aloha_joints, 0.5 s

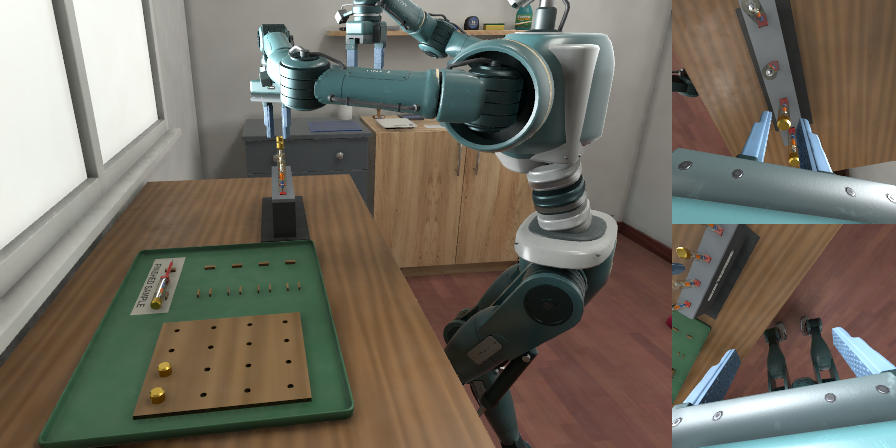R joints 103 10 -68 85 -78 115 -100, 417 -3 331, 0 0 -100, 0 -100 0, 110. L joints 94 26 -80 70 -91 102 -33, 560 159 208, 0 0 -100, 97 22 0, 31. Torso joints 376. Base. Camera -187 1048 442, 51 -77 -38, -84 -55 0
[1.634, 0.461, -1.395, 1.226, -1.583, 1.780, -0.578, 0.28, 1.802, 0.177, -1.190, 1.476, -1.363, 2.003, -1.752, 1.00, 0.376, 0.000, 0.000, 0.000]

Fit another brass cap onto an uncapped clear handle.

[1.623, 0.794, -1.355, 1.496, -1.545, 1.819, -0.370, 0.31, 1.802, 0.177, -1.190, 1.476, -1.364, 2.003, -1.753, 1.00, 0.376, 0.000, 0.000, 0.000]
